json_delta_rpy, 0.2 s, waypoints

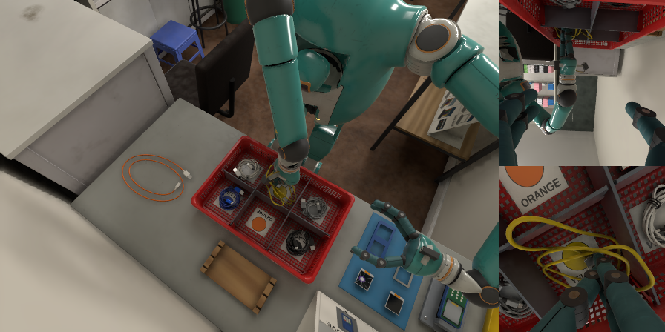R 390 82 857, 0 -1 -100, -42 -91 1, 0, tips 0 21 144, 12 23 158, -12 18 157. L 439 325 1017, 1 -100 -8, 100 1 0, 110, tips 0 64 145, 12 -63 146, -12 -63 147. Base. Camera 707 174 1620, -37 -26 -89, -56 83 -1

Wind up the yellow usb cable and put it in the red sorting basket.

{"right": {"position": {"x": -0.5, "y": -0.4, "z": 16.7}, "rotation": {"roll": 0.4, "pitch": -0.5, "yaw": 0.1}, "thumb": {"thumb_x": 0.0, "thumb_y": 16.7, "thumb_z": -12.0}, "index": {"index_x": 0.0, "index_y": -10.4, "index_z": -1.0}, "middle": {"middle_x": 0.0, "middle_y": -6.6, "middle_z": -0.9}}, "left": {"position": {"x": 0.3, "y": 0.0, "z": 0.6}, "rotation": {"roll": 0.0, "pitch": -0.1, "yaw": 0.0}, "thumb": {"thumb_x": 0.0, "thumb_y": -0.2, "thumb_z": 0.0}, "index": {"index_x": 0.0, "index_y": 0.1, "index_z": 0.0}, "middle": {"middle_x": 0.0, "middle_y": -0.3, "middle_z": -0.2}}, "base": {"forward": -0.1, "left": -0.1, "turn_left": 0.0}}
